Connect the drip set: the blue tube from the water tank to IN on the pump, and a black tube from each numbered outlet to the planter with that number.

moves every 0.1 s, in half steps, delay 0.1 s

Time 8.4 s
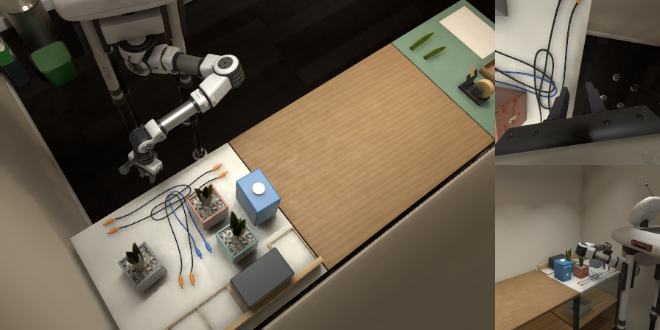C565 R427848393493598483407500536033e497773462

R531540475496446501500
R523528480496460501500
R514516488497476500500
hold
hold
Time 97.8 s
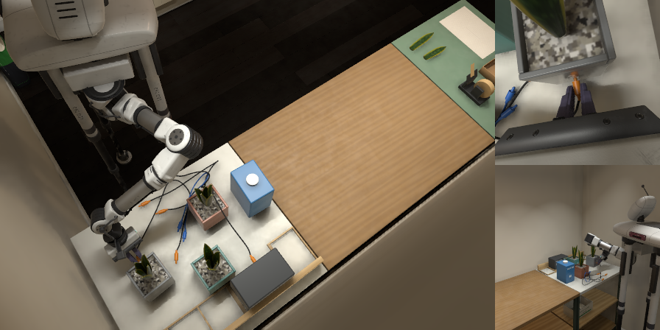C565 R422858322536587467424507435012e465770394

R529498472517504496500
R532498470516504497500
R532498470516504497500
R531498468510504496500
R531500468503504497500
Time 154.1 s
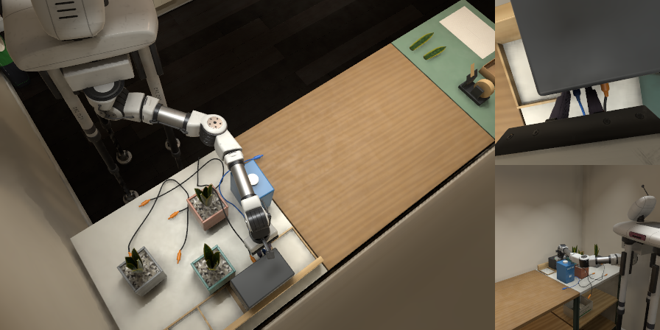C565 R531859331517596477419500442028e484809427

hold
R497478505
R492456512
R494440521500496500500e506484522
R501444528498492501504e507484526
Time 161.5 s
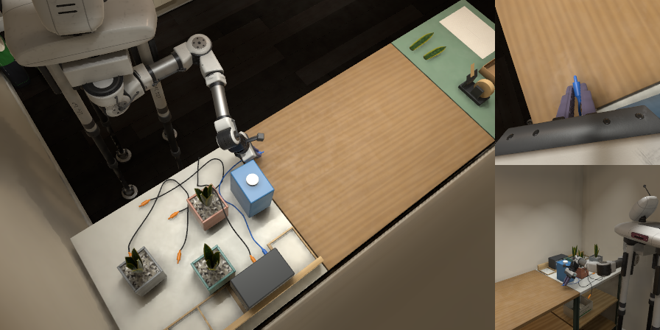C565 R526858428550585518540496408013e470794503

R509500468 B484500500
R509500468 B484500500
R511498467 B483500500
R511498467 B483500500
R512500468 B483500500
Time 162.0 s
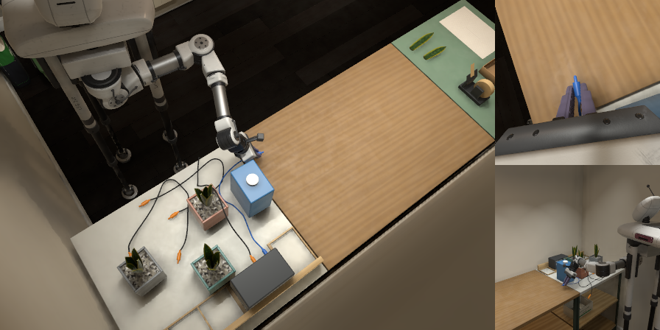C565 R526857428550585518540496408013e472794503

R511500470 B483500500
R511500470 B484500500
R509500471 B485500500
R508500472 B486500500
R507500475 B487500500
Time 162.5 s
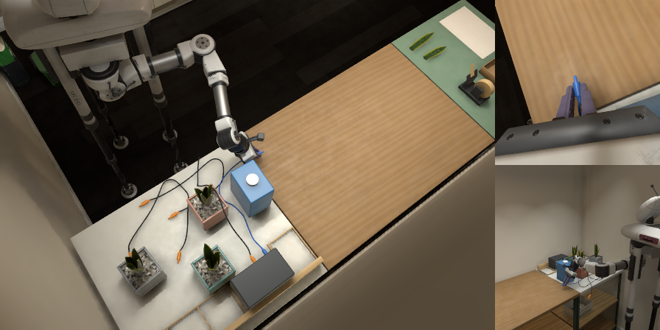C565 R526858428550585518540496408013e473795504

R507500478 B488500500
R505500482 B490500500
R504500483 B492500500
R504500489 B495500500
B497500500
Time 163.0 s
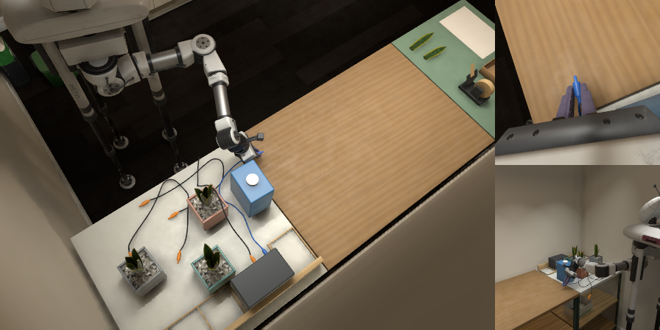C565 R526857428550585518540496408013e473795504

R500502497
hold
hold
hold
R499498498500502500500
R492492497500514500500
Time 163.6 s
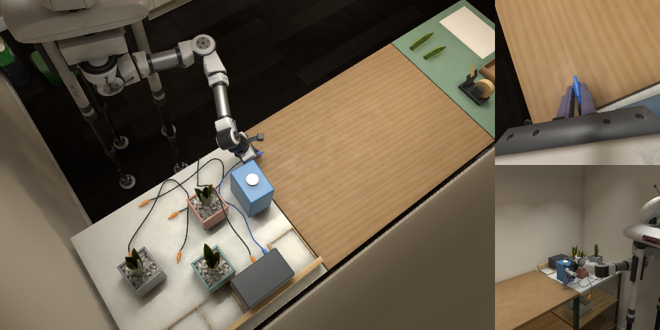C565 R526858428550585518540496408013e473795504

R482486495500530500500
R472476492500548500500
R465470488501560502500
R461468486503566500500
R457472484503568500500
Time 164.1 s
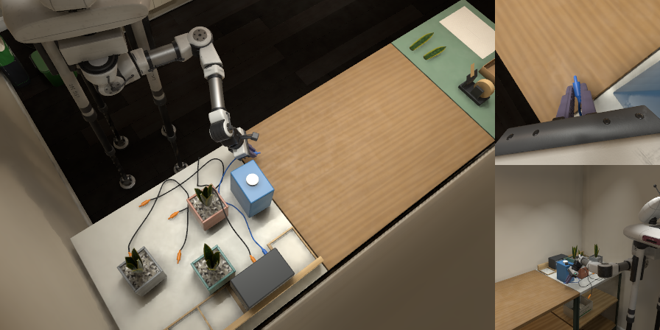C565 R519852426553585497499497400013e468791515

R456482480501568502500
R455494473501568502500
R457510466500568500500
R457522463502568499500
R462528462502566499500
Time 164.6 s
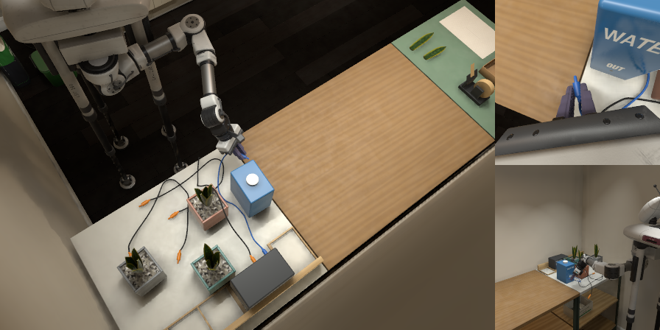C565 R508852419543585469443499418013e462791524

R467528462502562499500
R477526470500552500500
R483520478500538500500
R492510488500520500500
hold
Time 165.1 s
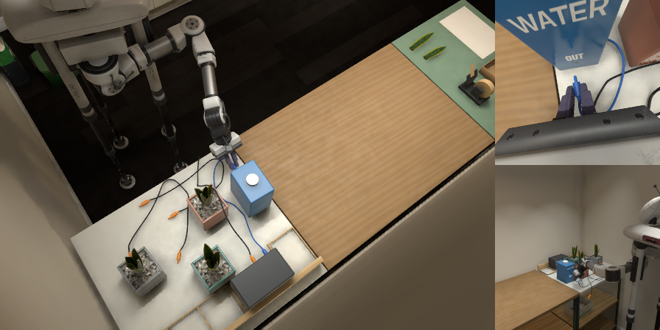C565 R502857412529585456416500445013e462794524

R499500498
hold
hold
R508502488500502500500
R516504476
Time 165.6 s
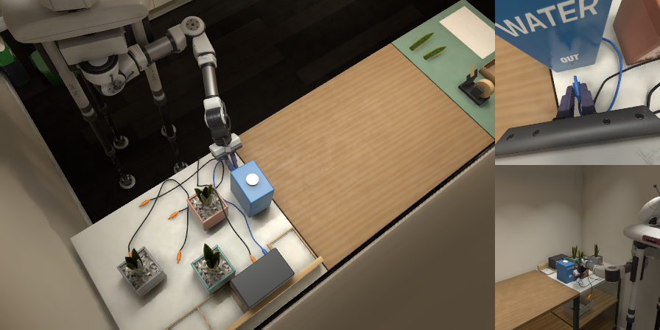C565 R502857412529585455416500446013e463794524

R518504471500502500500
R514502477
R511500482
R511500485
R511502485
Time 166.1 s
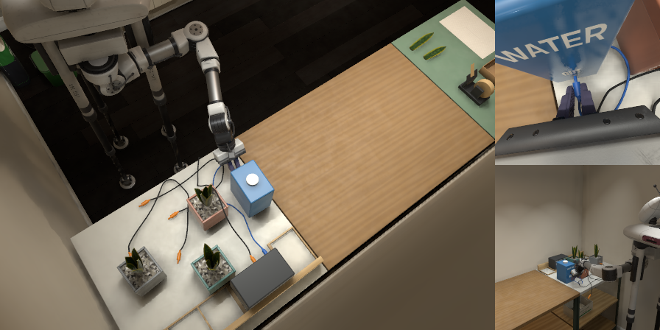C565 R506858406528585455415500447013e466795518

R510500484
R508500485
R508500485
R506500489
hold
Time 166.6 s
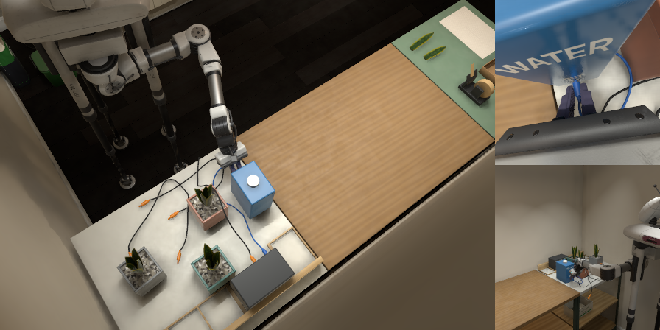C565 R508858403528585455415500447013e468795515

hold
hold
R506500489
R510498481500498500500
R515498474
R516498470501498502500
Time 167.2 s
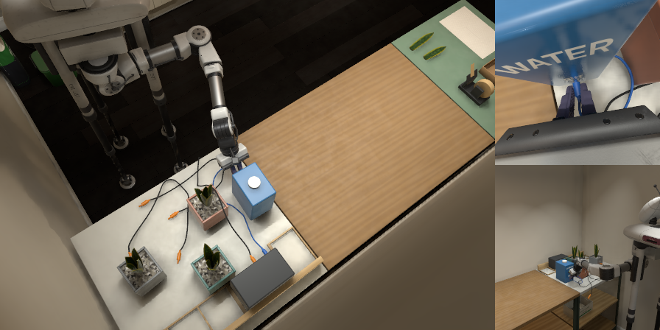C565 R509858400528585456416500446013e470795512

R516498467501498502500
R518498463501496502500
R521498458500496500500
R524498455500496500500
R526498456
